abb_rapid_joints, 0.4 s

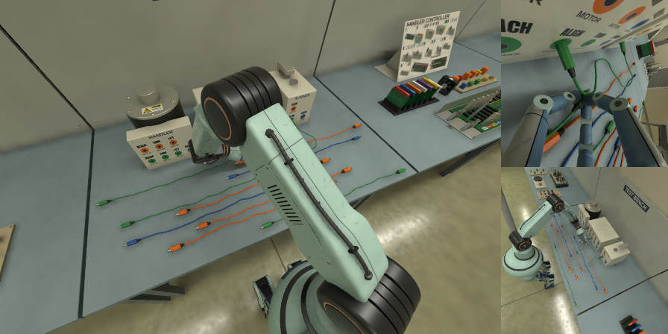R joints -19 47 97 109 -64 27, 532 -21 42, 23 -79 -57, -75 -52 41, 6, tips 0 -14 146, 4 3 143, -10 9 146. Torso joints 280. Base. Head -22 55. Camera 39 183 670, 53 -21 -82, -38 -93 0
MoveAbsJ [-19.3,46.6,96.6,109.4,-63.6,26.6], vmax, fine, tool0;
g_MoveTo 6.2;
Set_thumb [0.0,-14.3,145.9];
Set_index [4.5,3.4,143.2];
Set_middle [-9.9,9.1,145.8];
Set_torso [280.0];
Set_base [0.0,0.0,0.0];
Set_head [-22.1,55.1];

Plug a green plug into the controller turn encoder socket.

MoveAbsJ [-18.1,40.9,108.9,93.0,-55.6,31.8], vmax, fine, tool0;
g_MoveTo 0.0;
Set_thumb [0.0,-9.1,143.9];
Set_index [4.4,2.3,143.1];
Set_middle [-5.7,3.2,143.0];
